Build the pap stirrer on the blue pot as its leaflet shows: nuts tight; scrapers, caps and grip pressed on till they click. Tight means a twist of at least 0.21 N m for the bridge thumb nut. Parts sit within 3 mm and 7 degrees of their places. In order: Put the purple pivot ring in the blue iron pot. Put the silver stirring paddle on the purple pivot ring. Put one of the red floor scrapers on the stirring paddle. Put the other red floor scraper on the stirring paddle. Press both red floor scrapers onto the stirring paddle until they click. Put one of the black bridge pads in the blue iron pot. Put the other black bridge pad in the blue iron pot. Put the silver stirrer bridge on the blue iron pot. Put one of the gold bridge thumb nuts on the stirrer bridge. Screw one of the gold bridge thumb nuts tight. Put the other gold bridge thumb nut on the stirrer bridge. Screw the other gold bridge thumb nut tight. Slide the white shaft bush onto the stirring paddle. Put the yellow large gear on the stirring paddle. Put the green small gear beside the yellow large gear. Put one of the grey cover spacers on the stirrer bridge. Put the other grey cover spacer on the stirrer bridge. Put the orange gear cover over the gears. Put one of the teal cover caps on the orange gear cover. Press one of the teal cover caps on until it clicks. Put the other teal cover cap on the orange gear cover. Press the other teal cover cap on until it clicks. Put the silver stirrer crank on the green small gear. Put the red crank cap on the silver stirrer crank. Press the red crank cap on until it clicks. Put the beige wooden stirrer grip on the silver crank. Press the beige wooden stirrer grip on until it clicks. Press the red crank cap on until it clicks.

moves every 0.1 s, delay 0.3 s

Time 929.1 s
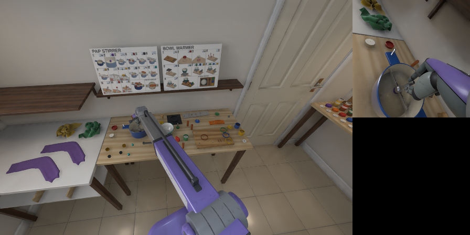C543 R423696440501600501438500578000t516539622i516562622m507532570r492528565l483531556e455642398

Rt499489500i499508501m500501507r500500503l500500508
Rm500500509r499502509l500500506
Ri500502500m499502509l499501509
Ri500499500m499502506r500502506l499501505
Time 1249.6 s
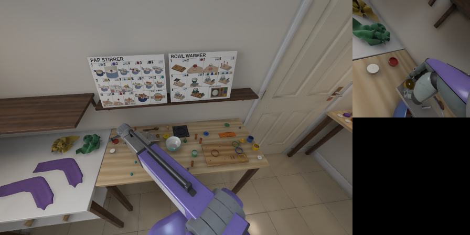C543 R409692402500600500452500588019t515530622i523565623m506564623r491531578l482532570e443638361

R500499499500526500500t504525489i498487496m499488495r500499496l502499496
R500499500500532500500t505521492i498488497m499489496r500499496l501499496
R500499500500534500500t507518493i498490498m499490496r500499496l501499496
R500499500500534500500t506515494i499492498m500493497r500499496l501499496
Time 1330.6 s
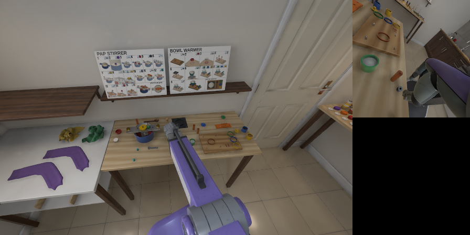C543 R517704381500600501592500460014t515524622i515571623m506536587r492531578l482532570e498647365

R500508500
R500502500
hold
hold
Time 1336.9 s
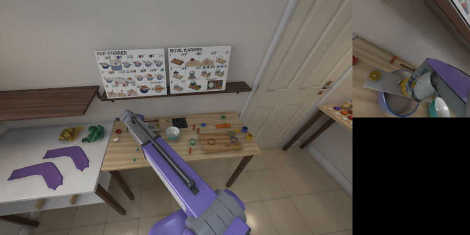C543 R427681425500600503514497599000t515537621i516562622m507532573r492529566l483531559e442630376

hold
R502499499500500501500
hold
hold
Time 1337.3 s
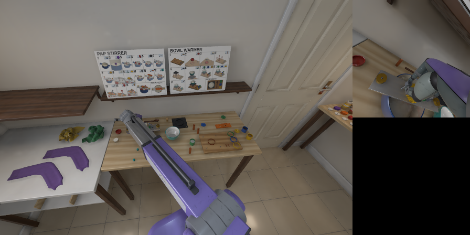C543 R423684426499600503506497600000t515537621i516562622m507532573r492529566l483531559e441632377

R501499500
hold
R501499499501500500500
R501499499503500499500
R501500498504500498500
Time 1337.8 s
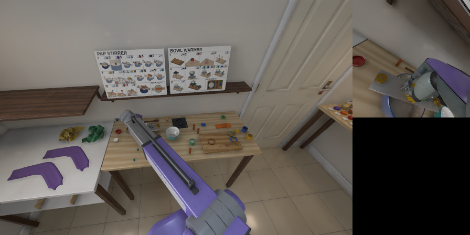C543 R424684426499600503506497600000t515537621i516562622m507532573r492529566l483531559e442632377

R501500498504500498500
R501500499503500499500
R501502499
R501503499
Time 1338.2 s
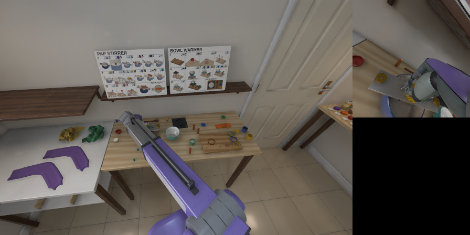C543 R424684426501600507506493600000t515537621i516562622m507532573r492529566l483531559e441633376

R501504500
R501504500
R501504499
R501503499
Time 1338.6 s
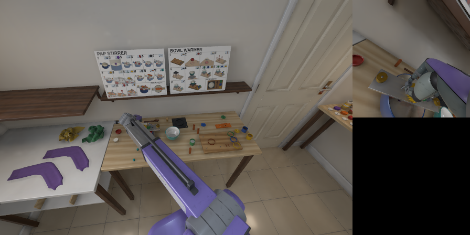C543 R424685426501600509506491599000t515537621i516562622m507532573r492529566l483531559e441635374

hold
hold
hold
R502505499499500502500
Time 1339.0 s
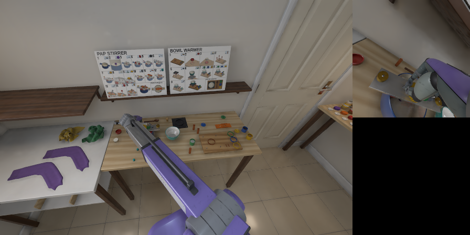C543 R423687426501600509506491599000t515537621i516562622m507532573r492529566l483531559e441636375

R502510499499500505500t501506498l501500500
R502512499499500506500
R502511499499500505500
R502507499499500503500
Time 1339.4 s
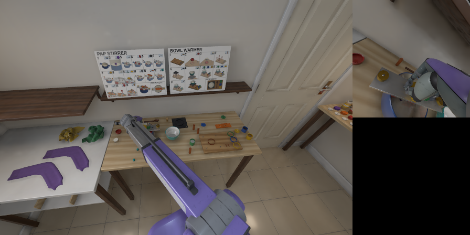C543 R424689426499600508506492599000t515537621i516563622m507532573r492529566l483531559e441637375

R501502499499500502500
hold
hold
Rt501504499i501494499
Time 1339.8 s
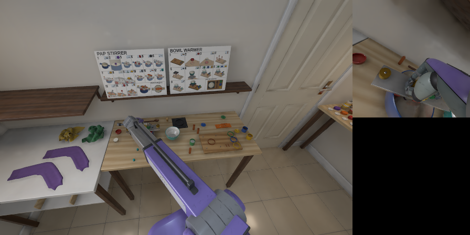C543 R424693426493600507507493600000t515537621i516563622m507532573r492529566l483531558e444641375

Rt500501500i500498500r500500499
Rt500499500i500501500r500500501l500500501
Rr499500500l499500500
Rt500499500i500501500r500500499l501500500
Rt500499500r500500499l501500500
Rt500497500i499502500l501500500
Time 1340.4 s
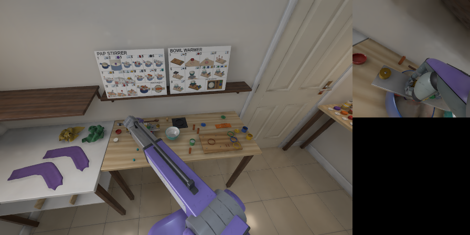C543 R424693426493600507507494600000t515537621i516565623m507532573r493529567l483531559e444641375

Rt500491500i499506500m500501503r500500503l500500502
Ri499507500m500502507r499500505l500499505
Rt500493500i500503500m500501505r499502509l499501508
Ri500499500l500501505
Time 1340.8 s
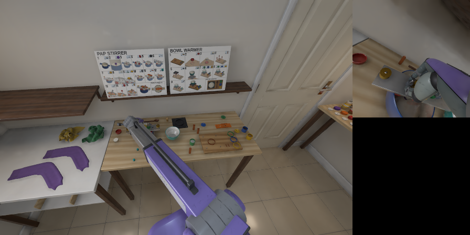C543 R424693426493600507507494600000t515535621i515566623m507532573r493529566l483531558e444641375

Rm499501503l500501503
R501497500r500501503l500501505
R501489500m500501503
R501480500m500501503l500501504
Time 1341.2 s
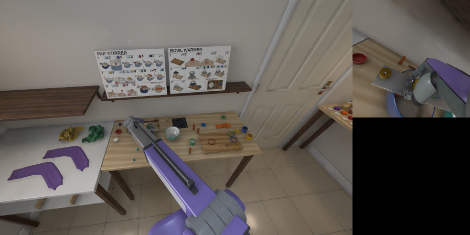C543 R424693426493600507507494600010t515527621i515570623m507534579r492530575l483531565e444641375

R501476500m500501503l500501502
R501478500m500501503
R502486499m500501503
hold
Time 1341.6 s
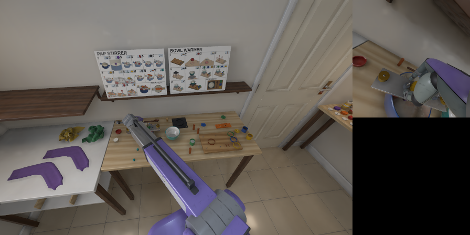C543 R424688426493600507507494600011t515526621i515569623m507535583r492531578l482532569e444637375

hold
hold
R501499500t500499501i500502500
Rt500491502i500510500
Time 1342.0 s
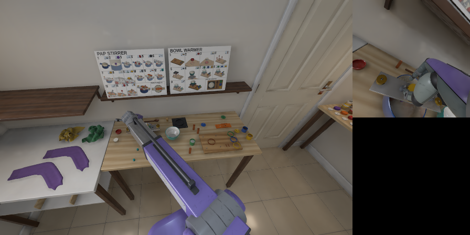C543 R424683426493600507507494600011t515526621i515569623m506536586r492531578l482532570e445632375

Rt500479503i500522499
Rt501473501i501529496
Rt501475499i501524495
Rt501482497
Rt500490498
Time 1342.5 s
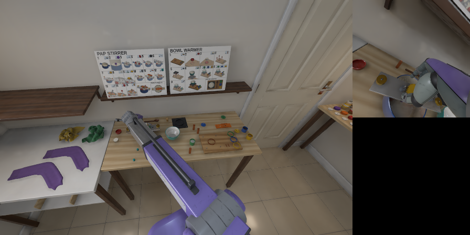C543 R424683426493600507507494600033t514513624i515584623m506536586r492531578l482532570e444633375

hold
hold
R513499501t500504500i500497501
R526499504500499500500t500508500i500494502
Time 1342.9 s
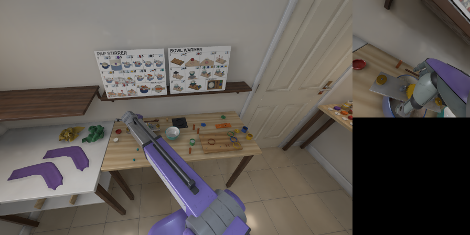C543 R424683426493600507507494600064t515491622i516603619m506536586r492531578l482532570e445633375

R541500506t500511500i500491503
R550501508500499499500t500510499i500490502
R556501509499499499500t500510494i500490496
R556501509499498499500t500511488i499491493
